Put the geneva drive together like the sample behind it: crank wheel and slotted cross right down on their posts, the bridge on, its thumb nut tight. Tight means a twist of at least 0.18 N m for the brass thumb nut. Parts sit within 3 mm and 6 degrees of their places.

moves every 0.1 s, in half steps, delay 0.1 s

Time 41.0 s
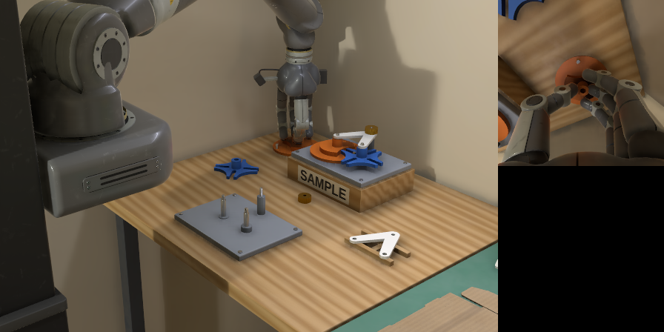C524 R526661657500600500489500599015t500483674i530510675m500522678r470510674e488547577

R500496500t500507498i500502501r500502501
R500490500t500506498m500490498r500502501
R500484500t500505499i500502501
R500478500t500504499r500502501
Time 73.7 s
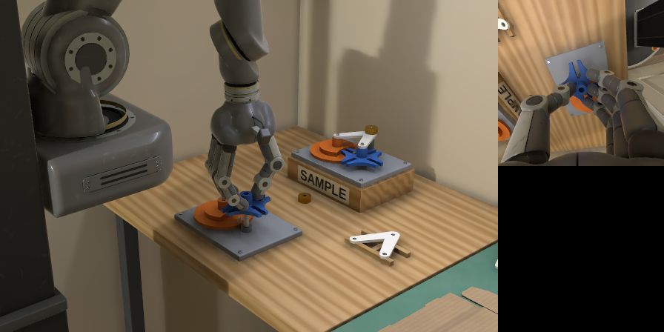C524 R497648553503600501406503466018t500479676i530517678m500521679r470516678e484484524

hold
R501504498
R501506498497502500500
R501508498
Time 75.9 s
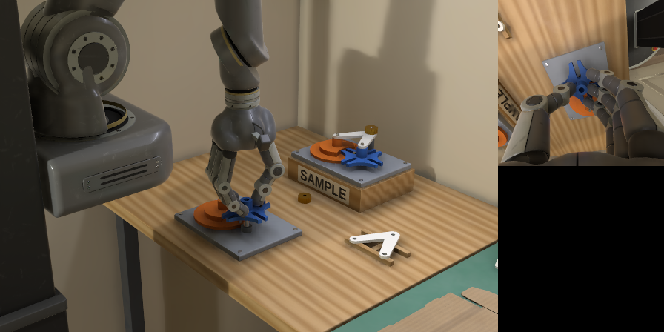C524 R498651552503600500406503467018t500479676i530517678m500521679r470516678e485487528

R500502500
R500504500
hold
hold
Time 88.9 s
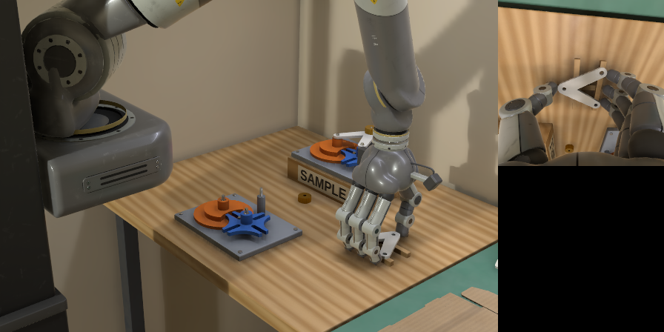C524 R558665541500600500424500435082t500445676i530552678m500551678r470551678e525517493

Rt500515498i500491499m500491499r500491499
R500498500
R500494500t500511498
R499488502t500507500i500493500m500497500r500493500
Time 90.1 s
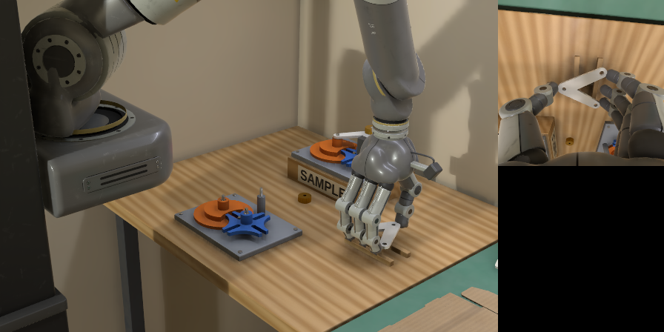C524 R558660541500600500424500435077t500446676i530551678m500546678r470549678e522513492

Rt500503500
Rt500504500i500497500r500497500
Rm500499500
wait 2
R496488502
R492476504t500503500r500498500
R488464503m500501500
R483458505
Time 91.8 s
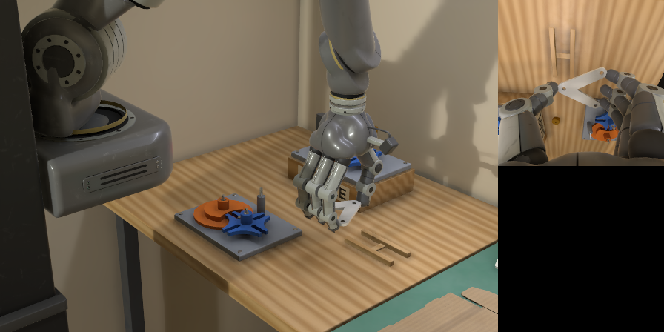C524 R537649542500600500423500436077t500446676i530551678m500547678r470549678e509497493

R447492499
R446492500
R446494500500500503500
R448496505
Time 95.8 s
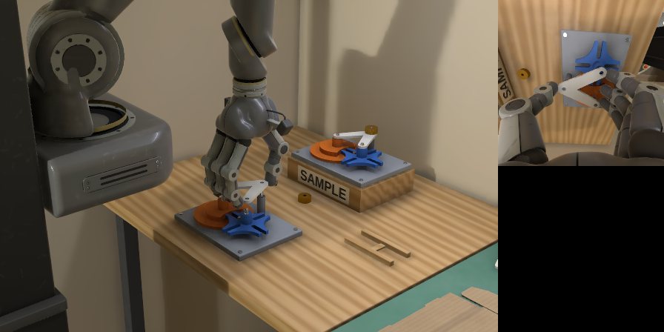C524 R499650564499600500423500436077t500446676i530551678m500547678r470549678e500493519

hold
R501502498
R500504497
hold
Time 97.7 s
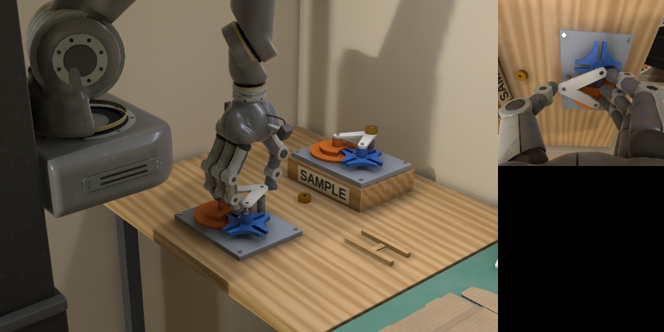C524 R499652564499600500423500436077t500446676i530551678m500547678r470549678e500494520

hold
R500502500
R498502499
R498504499
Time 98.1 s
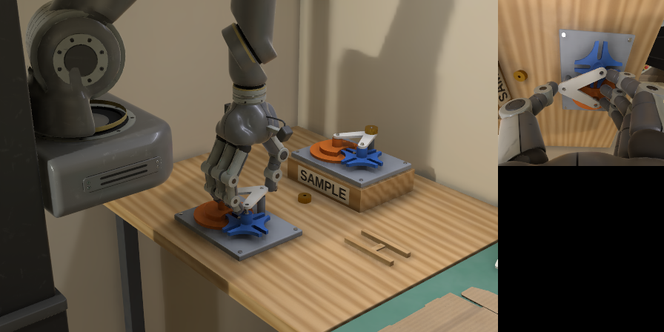C524 R499652564499600500423500436077t500446676i530551678m500547678r470549678e501494521

hold
hold
hold
R500500500
hold
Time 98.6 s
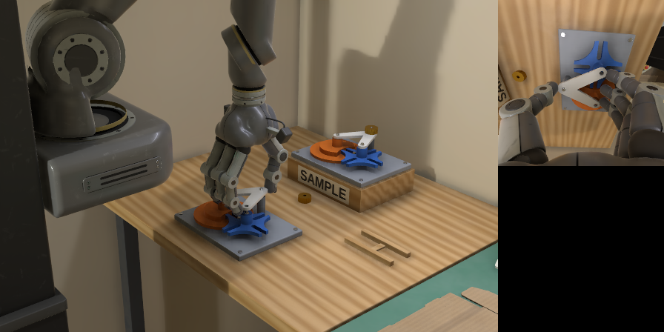C524 R498653564499600500423500436077t500446676i530551678m500547678r470549678e501495522

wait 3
R500502500
R502504501
R502504501
R500504500
hold
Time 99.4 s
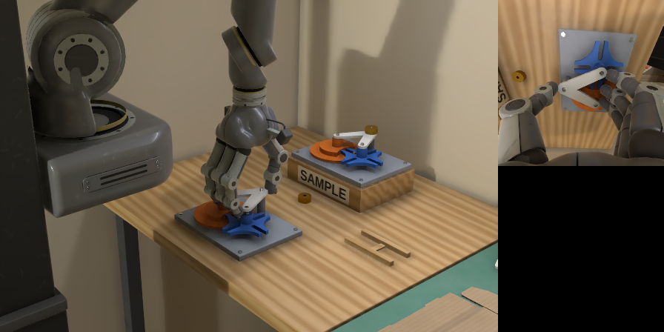C524 R499654564499600500423500436077t500446676i530551678m500547678r470549678e501495522

R500502500
hold
hold
hold
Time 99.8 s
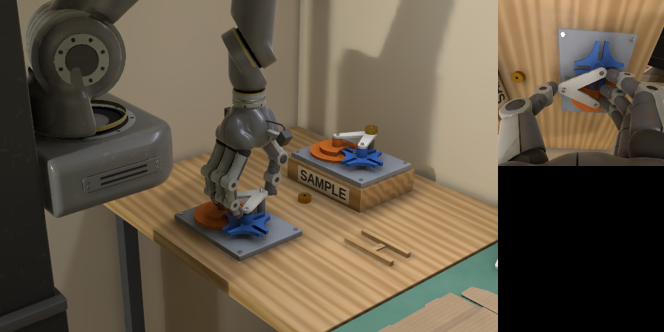C524 R499654564499600500423500436077t500446676i530551678m500547678r470550678e501495523

Rt500502500i500499500r500499500
Rt500501500i500500501r500500501
Rt500498500i500502500m500502500r500502500
Rt500497500i500503500m500503500r500503500
Rt500495500i500504499m500505500r500504499
Rt500495500i500504500m500510500r500506500
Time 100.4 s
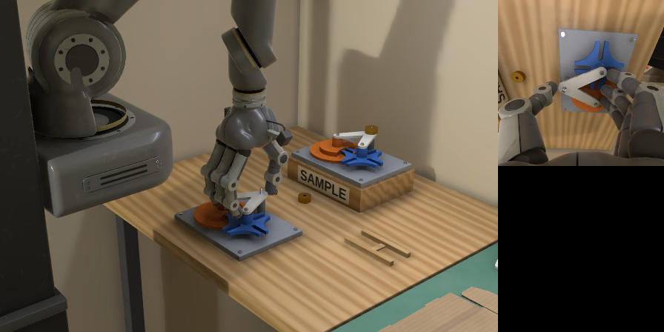C524 R499654564499600500423500436081t500444676i530553679m500548678r470552679e501495523

Rt500497500i500503500r500505500
Ri500502500
hold
hold
hold
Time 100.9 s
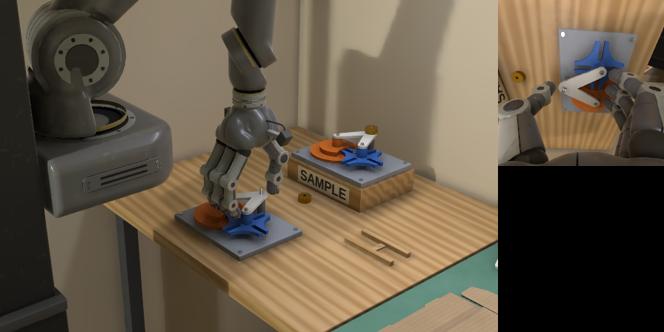C524 R499654564499600500423500436093t500441676i530557678m500557678r470557678e501495523

hold
R500494500
R500488500
R498482499
R498476499
R500474500
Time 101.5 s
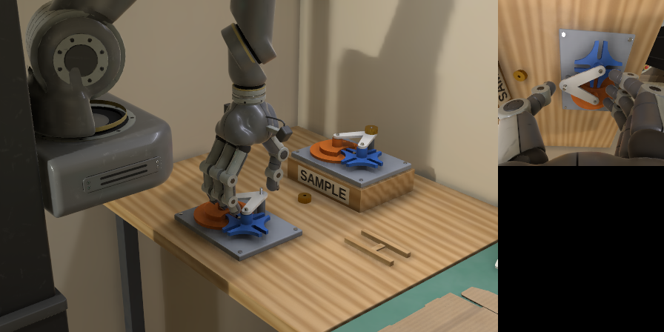C524 R498651564499600500423500436093t500441676i530557678m500557678r470557678e500493519

R501476498
R500482500
R500486500
R500492500
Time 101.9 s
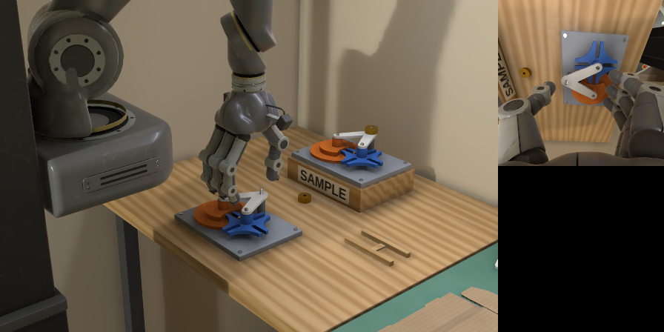C524 R498646564499600500423500436093t500441676i530557678m500557678r470557678e498490516

hold
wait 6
Rt500499500
Rt500495501i500509500m500504501r500509500
Rt500488503i500531498m500514503r500531498
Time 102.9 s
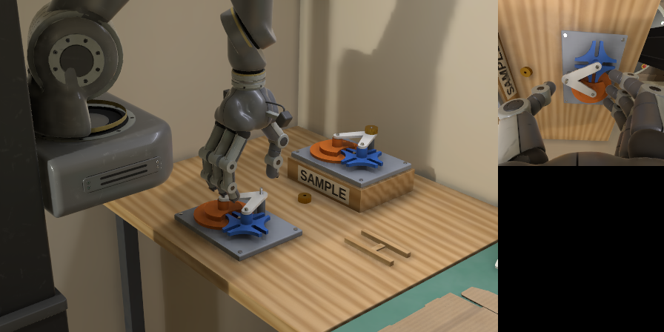C524 R498646564499600500423500436093t500441676i530557678m500557678r470557678e498490516

Rt500474502i500546492m500525502r500545492
Rt500472499i500553481m500525499r500553481
Rt500481498i500535483m500518497r500535483
Ri500520487m500509498r500520486
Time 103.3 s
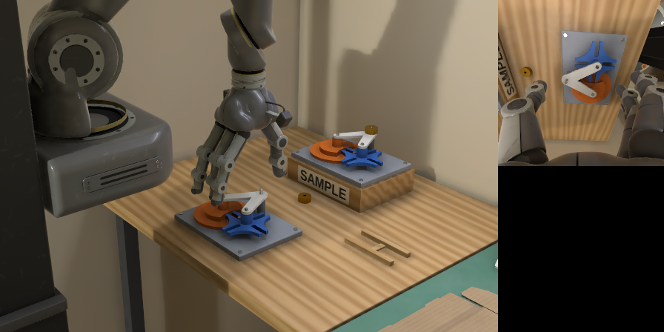C524 R498646564499600500423500436146t500415678i530611667m500584680r470611667e498490516

Rt500494498i500509493r500509493
Rt500496499
Rt500502499m500496500
R502498501498504499500t500512500m500488500
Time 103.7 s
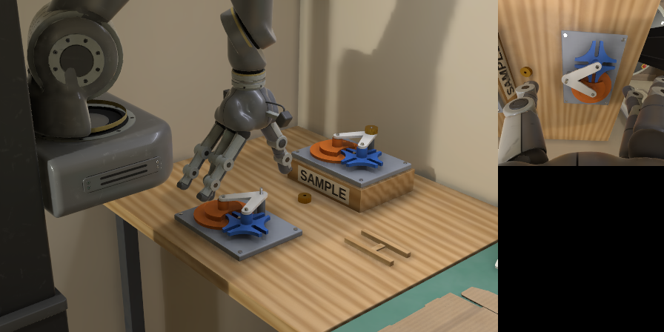C524 R498646564499600500423500436152t500408676i530624658m500591678r470624657e498490516

R503498502498510499500m500488500
R506498505500516500500t500510499m500489499
R509498505500520500500t500508499m500489499
R509498505500522500500t500507500m500489500
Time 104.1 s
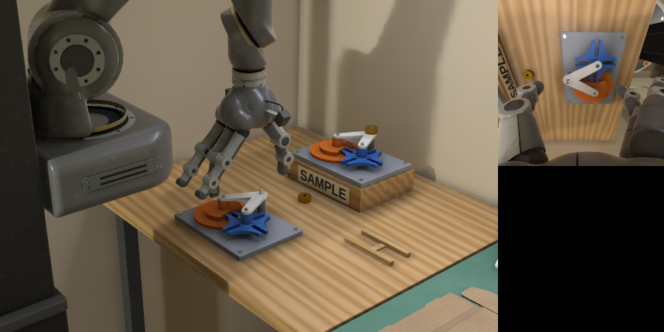C524 R499645565500600500417500444131t500421676i530624658m500575678r470625657e497490516

R506498505500522500500t500506500m500487500
R508498503500520500500t500507500m500487500
R509498505500520500500t500508500m500488500
R508498506500522500500t500508499m500487500
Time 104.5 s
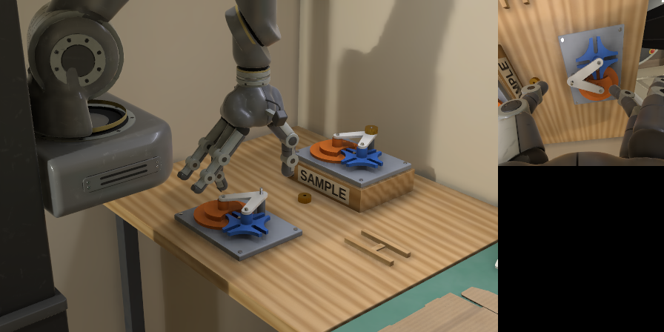C524 R501645566500600500410500456110t500428676i530624658m500561678r470625657e497490517

R508500506500522500500t500508499m500487500
R506500505500522500500t500509500m500488500
R506498505500522500500t500510500m500488500
R508496506500522500500t500510500m500488500
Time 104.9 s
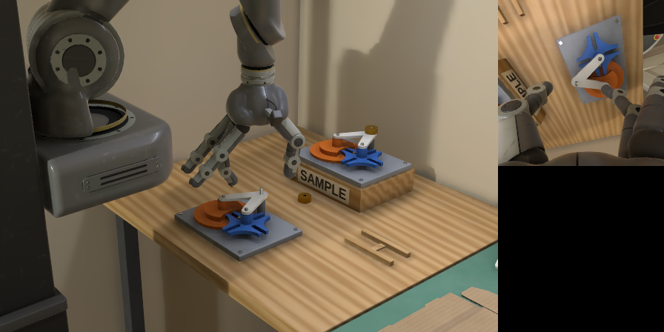C524 R503645567499600500403499475084t500438676i530624658m500545678r470625657e496490518

R509496507500522500500t500510500m500488500
R508498506500520500500t500510500m500495500
R506500505500520500500t500512500m500495500
R508498503501522498500t500512500m500497500
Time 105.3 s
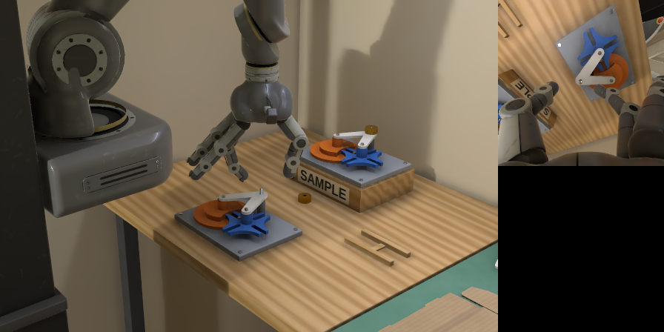C524 R504644569499600500400499491061t500449676i530624658m500534678r470625657e496490519

R509498505501522498500t500512500
R511500509500522500500t500512500
R514500511500522500500t500502499i500501499m500496499r500499501
R516500512500522500500t500507499i500498501m500487497r500496503
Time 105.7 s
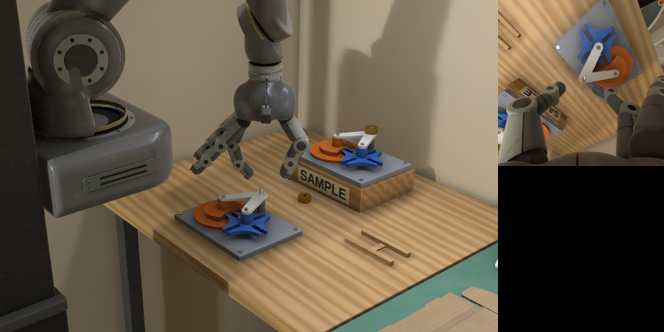C524 R507644570500600500400500509045t500463676i530624658m500531678r470625657e496490520

R514500514500522500500t500501500i500501499m500499500r500500499
R516500515500520500500t500508499i500500499m500493498r500498502
R519502515500520500500t500503501i500503497m500507502r500503498
R520502513500522500500i500505496
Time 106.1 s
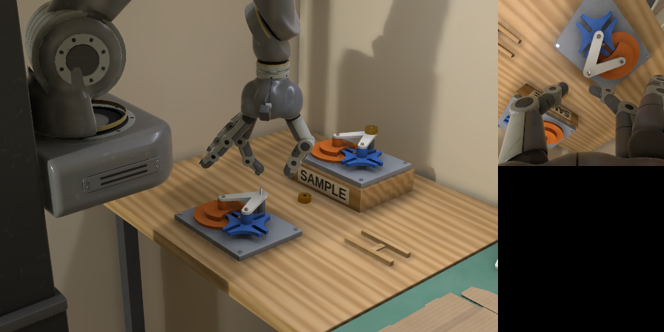C524 R510644573500600500403500523036t500465675i530620661m500525677r470623658e496491522

R517502514500522500500i500505496
R518502517500522500500
R518502517500522500500i500504496
R519502515500522500500i500502498
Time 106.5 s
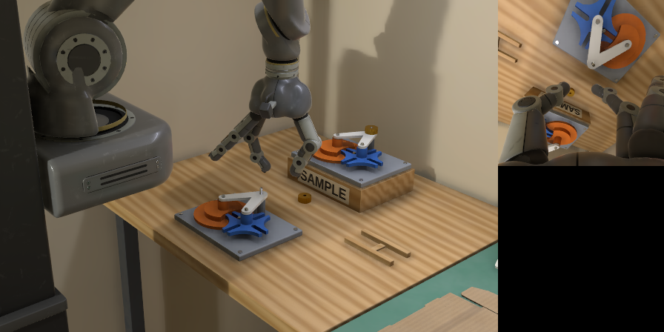C524 R514645577500600500409500542039t500468676i530623659m500530678r470625657e498494525

R517502514500520500500
R518504517501516498500
R519506518501512498500
R519508518500508500500
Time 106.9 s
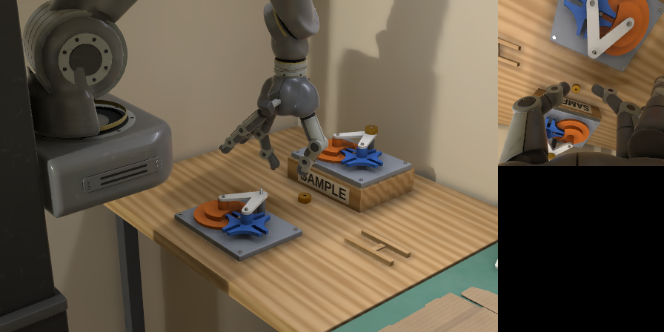C524 R519645581500600500416500555039t500468676i530625657m500530678r470625657e499496527

R521508519500506500500
R519508518500506500500
R518508519500506500500
R518510519500506500500
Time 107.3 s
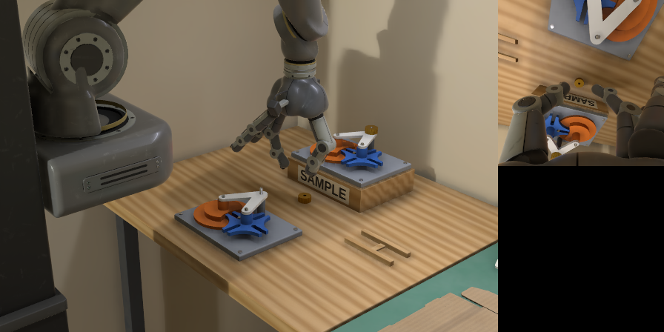C524 R523647585499600500419499559039t500468676i530625657m500530678r470625657e502500530

R516512518501506498500
R513518513501504498500
R505524507
R503526502
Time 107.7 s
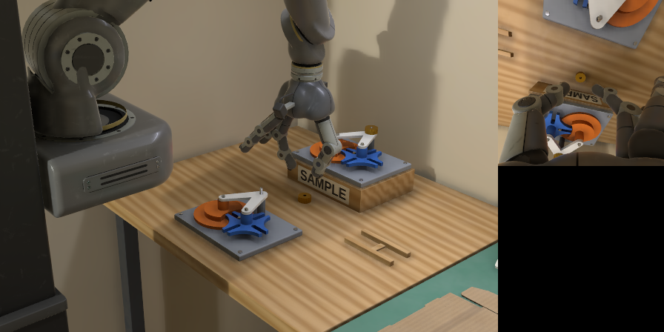C524 R526651588500600500422500562039t500468676i530625657m500530678r470625657e504503533

R502528501
R503522500
R501516498
R500508500
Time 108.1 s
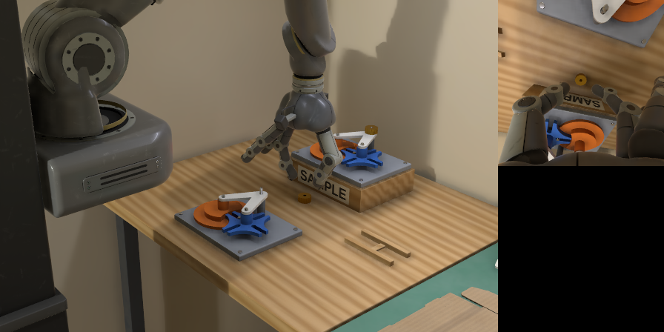C524 R527656588500600500421500562039t500468676i530625657m500530678r470625657e506507535

hold
hold
R500500500
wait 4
R500504500
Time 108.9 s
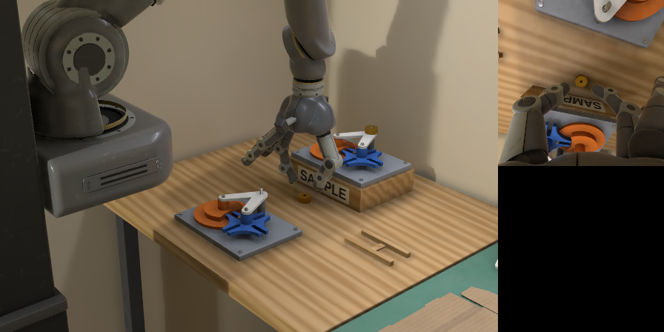C524 R526657589500600501421500562039t500468676i530625657m500530678r470625657e506507535

R500512500
R500518500
R500520500
R500522500
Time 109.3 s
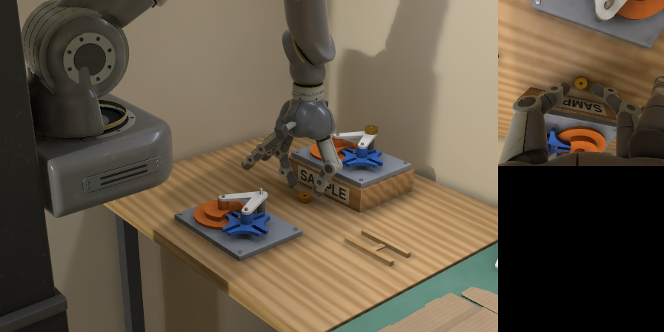C524 R526661589500600500421500562039t500468676i530625657m500530678r470625657e507509537

R500522500
R500518500
R498512499
R498506499
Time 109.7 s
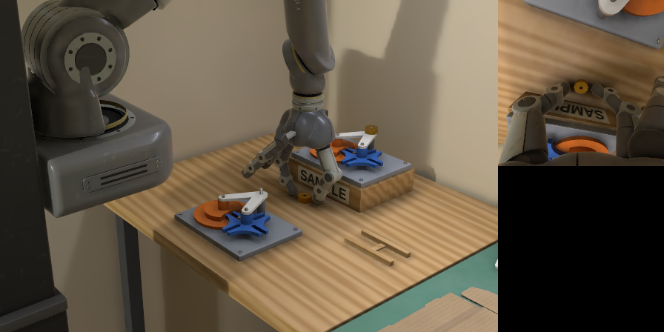C524 R526665589500600500421500562039t500468676i530625657m500530678r470625657e508512539

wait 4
Rt500499499
hold
hold
Rt500505500m500495500
R502502501t500510500
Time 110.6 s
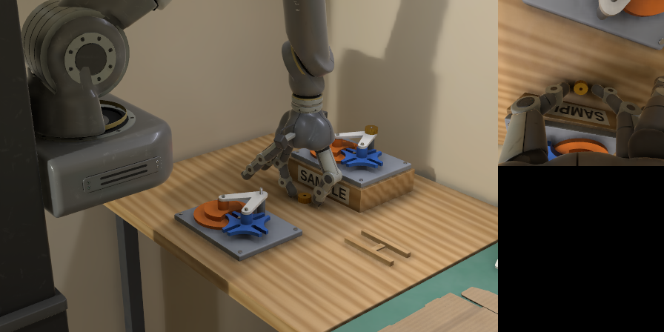C524 R526665589500600500421500562040t500467675i530625657m500530678r470625657e508512539

Rm500495500
Rt500504500m500495500
Rt500499500m500498499
Rt500507498i500497503m500487496r500498502
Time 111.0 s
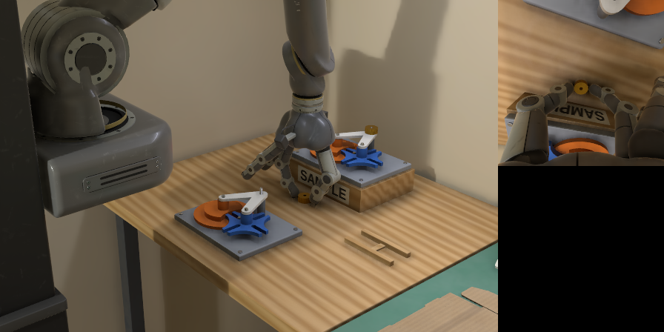C524 R526665589500600501421500562026t500475675i530625657m500524678r470625657e508512539

Rt500515495i500493506m500477491r500495505
Rt500520493i500493506m500472488r500491508
Rt500518493i500492506m500475489r500491507
Rt500516494i500492506m500477491r500492506
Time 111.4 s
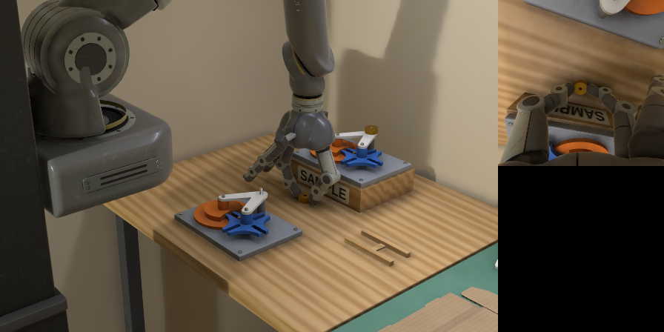C524 R527665589500600500421500562019t500477675i530618662m500520677r470618663e508512539

Rt500514495i500492506m500481493r500492506
R500498500t500512496i500492505m500482494r500492505
R500494500i500492505m500483494r500493505
R500490500t500511496i500493504m500484494r500496502
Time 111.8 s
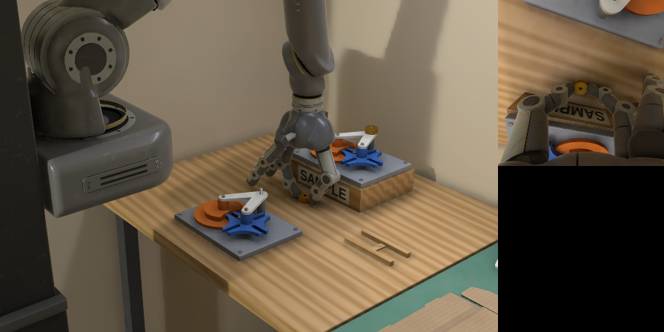C524 R526665589500600500421500562020t500477675i530610669m500520677r470610669e508512539

R498488499t500509497i500492504m500486495r500496502
R500490497t500504500m500494499r500501499
R501486498t500502500i500494503m500498500r500505497
R501486498t500502500i500495502m500501501
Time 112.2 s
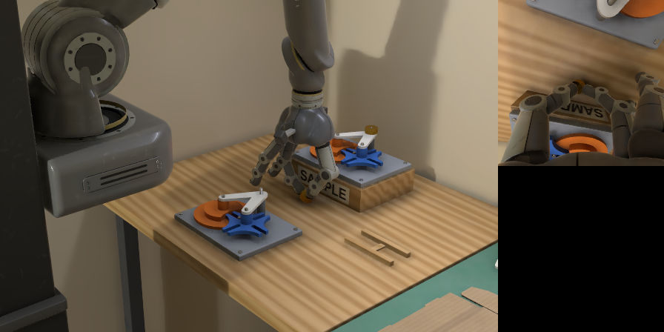C524 R526662589500600501421500562007t500482674i530600674m500512675r470601674e507510537

R500490500t500501500i500499500m500501501r500508495
Ri500505497m500502501r500507495
Rt500499501i500511495m500502501r500507495
Rt500494502i500523486m500507502r500515488
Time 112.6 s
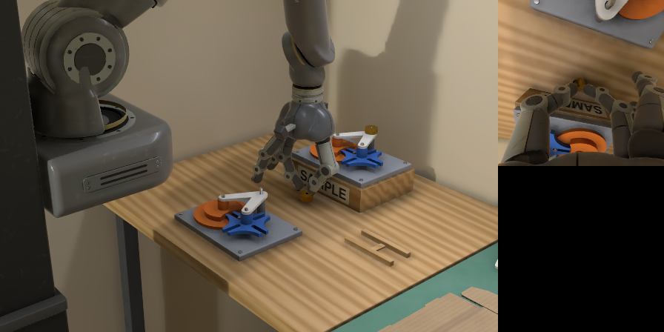C524 R526660588500600501421500562008t500482674i530600673m500514676r470609669e507509537

Ri500520487r500515488
Rt500496501
Ri500507494r500505496
Rr500502498
